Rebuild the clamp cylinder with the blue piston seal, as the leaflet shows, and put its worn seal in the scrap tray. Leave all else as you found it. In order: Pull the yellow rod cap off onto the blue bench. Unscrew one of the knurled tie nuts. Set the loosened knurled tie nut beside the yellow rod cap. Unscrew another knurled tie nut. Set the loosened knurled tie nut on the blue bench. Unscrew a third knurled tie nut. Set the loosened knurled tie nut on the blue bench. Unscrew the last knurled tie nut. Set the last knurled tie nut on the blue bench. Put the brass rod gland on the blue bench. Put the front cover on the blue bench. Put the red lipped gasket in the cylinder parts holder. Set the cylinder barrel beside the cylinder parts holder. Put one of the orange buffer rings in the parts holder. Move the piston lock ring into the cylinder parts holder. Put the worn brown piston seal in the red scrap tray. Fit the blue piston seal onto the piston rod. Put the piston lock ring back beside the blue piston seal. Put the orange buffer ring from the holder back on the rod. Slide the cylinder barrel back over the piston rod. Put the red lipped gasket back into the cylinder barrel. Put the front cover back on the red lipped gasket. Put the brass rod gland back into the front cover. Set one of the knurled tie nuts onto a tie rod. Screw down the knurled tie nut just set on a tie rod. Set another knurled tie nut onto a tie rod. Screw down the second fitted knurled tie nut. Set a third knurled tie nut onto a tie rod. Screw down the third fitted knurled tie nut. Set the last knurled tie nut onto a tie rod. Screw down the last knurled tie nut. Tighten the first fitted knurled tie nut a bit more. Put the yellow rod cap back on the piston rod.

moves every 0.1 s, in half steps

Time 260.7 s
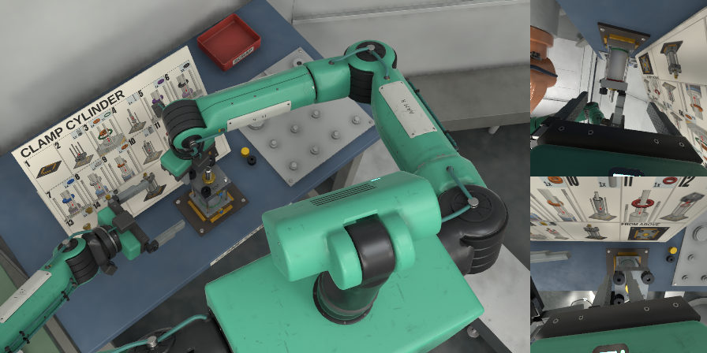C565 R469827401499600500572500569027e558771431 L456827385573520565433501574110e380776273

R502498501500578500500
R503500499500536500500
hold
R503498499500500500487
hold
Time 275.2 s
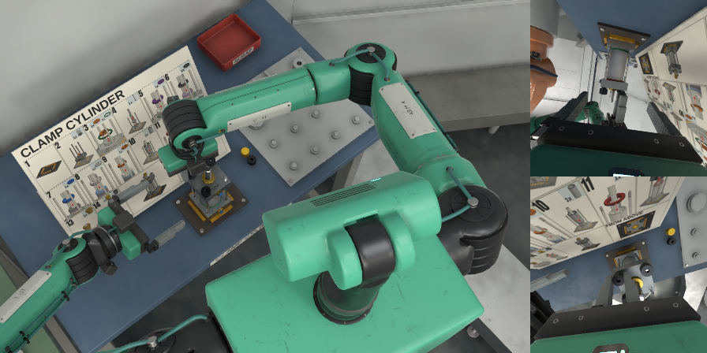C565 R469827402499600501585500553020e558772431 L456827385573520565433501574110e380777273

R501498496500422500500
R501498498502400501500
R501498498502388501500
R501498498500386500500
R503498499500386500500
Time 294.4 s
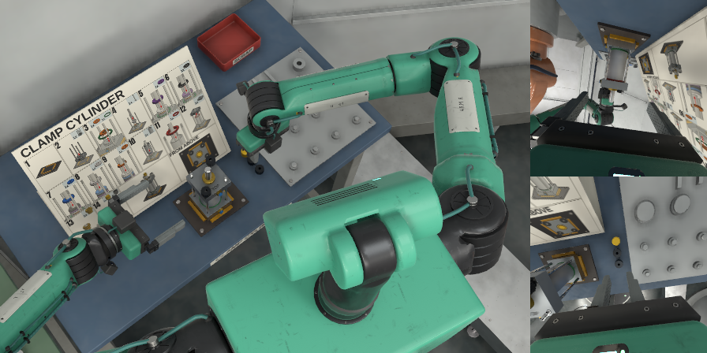C565 R506838421498600500577501564029e598770434 L456827385573520565433501574110e380776273

R487412489501482498500e482454515
R484414486500474500500
R476418477500468500500
R472426469500466500500
R475448468500464500500
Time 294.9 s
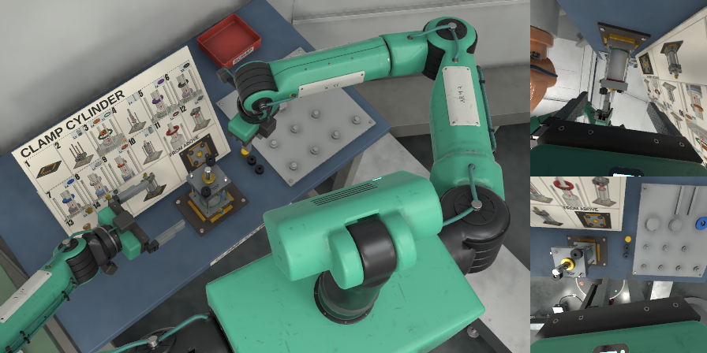C565 R501816416499600501559500581029e592759438 L456827385573520565433501574110e380776273

R476472471500464500500
R474488470500464500500
R471496467500462500500
R468498464500462500500
R468498464500462500500
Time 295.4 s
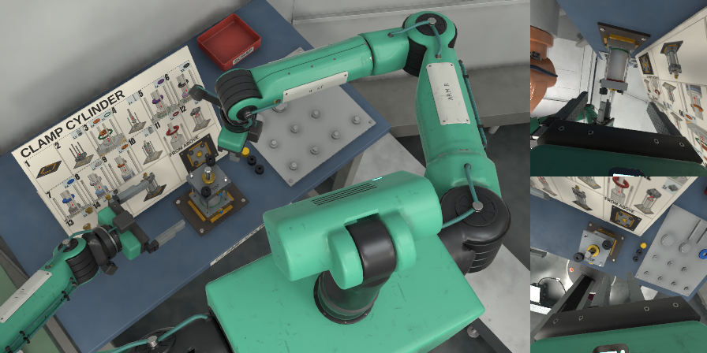C565 R493813408499600500529500596029e581757438 L456827385573520565433501574110e380776273

R468500464500462500500
R468500464500462500500
R470498464499462502500
R470496463501462503500
R471496461502462501500
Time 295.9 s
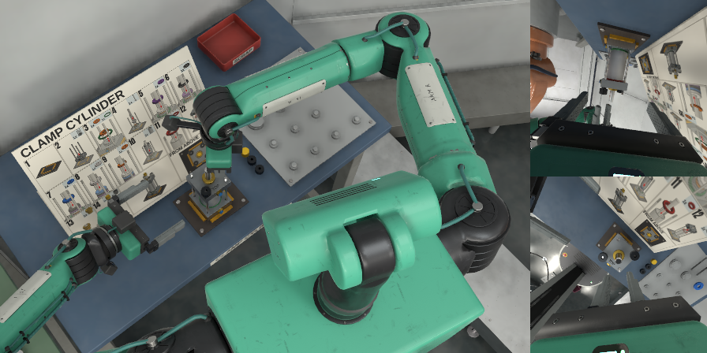C565 R484813399499600500494500600029e569757437 L456827385573520565433501574110e380776273

R471498461500462500500
R476512466500462500500
R483528475499464502500
R494542487499468502500
R501544496500472500500
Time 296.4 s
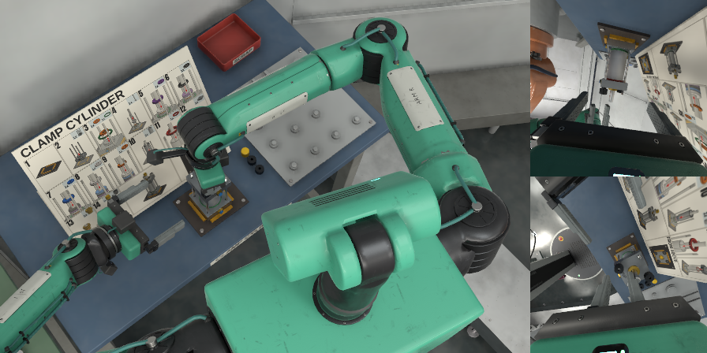C565 R478818391498600500461499592029e560759435 L456827385573520566433501574110e380776273

R503538499500480500500
R503526499500486500500
hold
R503502499
hold
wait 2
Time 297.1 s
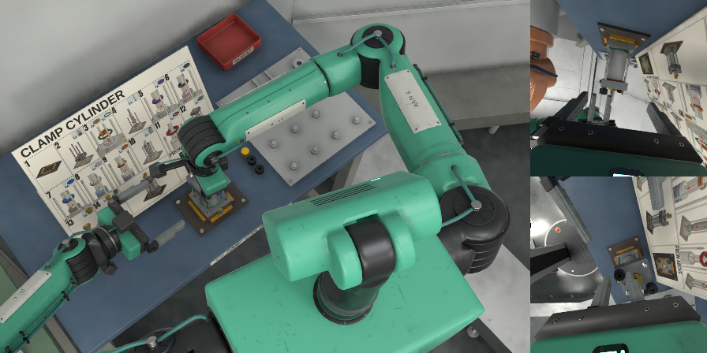C565 R478824391499600500451500587029e560762434 L456827385573520565433501574110e380776273

R502500501
R502502501
R503504499
R503506499
R501508498
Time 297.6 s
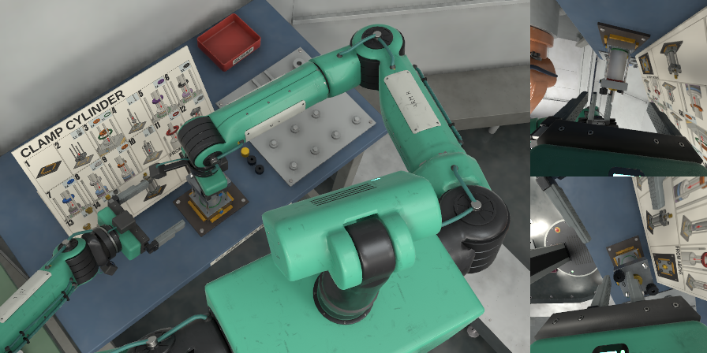C565 R477825391499600500451500587029e560763434 L456827385573520565433501574110e380776273

R501508498
hold
R502502501
hold
hold
hold
